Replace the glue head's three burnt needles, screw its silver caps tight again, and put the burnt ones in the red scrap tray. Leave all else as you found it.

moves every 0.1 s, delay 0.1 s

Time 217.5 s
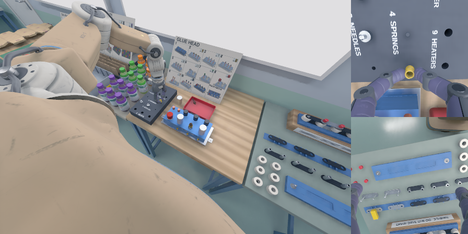C556 R654577237500600500427500569126t500426646i500574647e598492221 L477638376500600500550500586009t500514646i500488647e439537353 E544555

hold
hold
hold
L500498497
hold
hold
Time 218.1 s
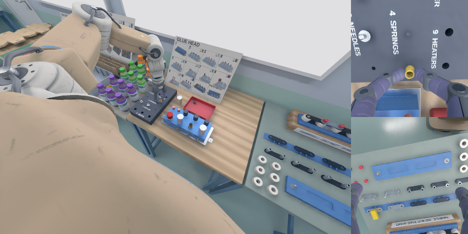C556 R654577237500600500427500569126t500426646i500574647e598492221 L477639376500600500550500586009t500514646i500488647e439537353 E544555

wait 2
L501499498
L501500498
L500501499
L499502499
L499502499
L500501499
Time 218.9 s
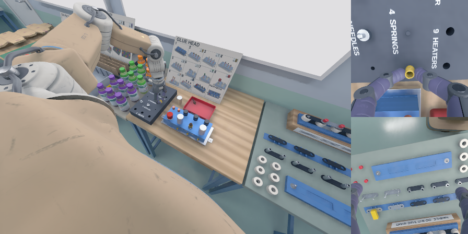C556 R654577237500600500427500569126t500426646i500574647e598492221 L477640376500600500550500586009t500514646i500488647e439538353 E544555

L500500499
L500500499
hold
hold
hold
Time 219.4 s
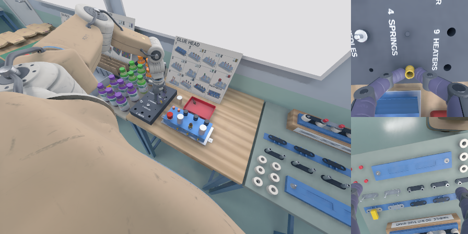C556 R654577237500600500427500569126t500426646i500574647e598492221 L477641376500600500550500586009t500514646i500488647e439538353 E544555

L500498498t500498499i500502499
Lt500499500i500501500
Lt500502500i500498500
Lt500505500i500496500
Lt500508500i500491500
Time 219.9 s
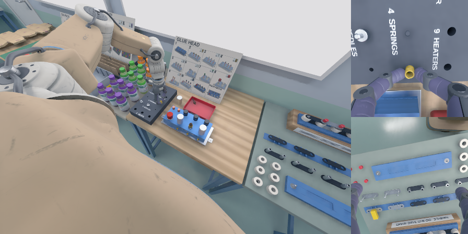C556 R654577237500600500427500569126t500426646i500574647e598492221 L477641376500600500550500586012t500515646i500486647e439538353 E544555

Lt500506500
Li500495500
hold
hold
L499498498
hold
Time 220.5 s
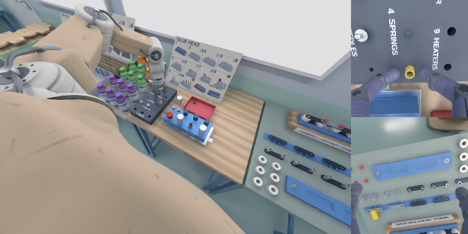C556 R654577237500600500427500569126t500426646i500574647e598492221 L477641376500600500550500586027t500522646i500478647e439538353 E544555

hold
hold
L500491499
L500484499
L501477499
L500475498
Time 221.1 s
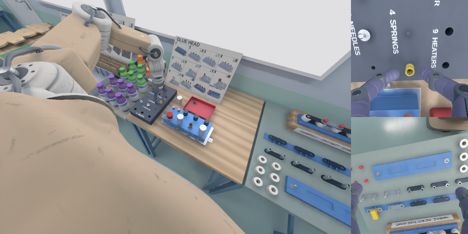C556 R654577237500600500427500569126t500426646i500574647e598492221 L477638376500600500550500586027t500522646i500478647e438537353 E544555

L501472498
L502472496
L508472492
L513474486
L518482479
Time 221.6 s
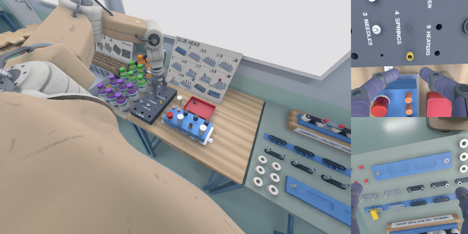C556 R654577237500600500427500569126t500426646i500574647e599492221 L479625375500600500550500586027t500522646i500478647e436531352 E544555

L522489474
L525494471
L525495470
L526495470
L526495471
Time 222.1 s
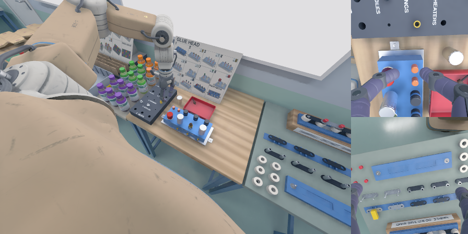C556 R654577237500600500427500569126t500426646i500574647e598492221 L490619363500600500550500586027t500522646i500478647e442529353 E544555

L526496470e528494500
L525497469e530489498
L525497469e531490497
L525496470e531494497
L524496471
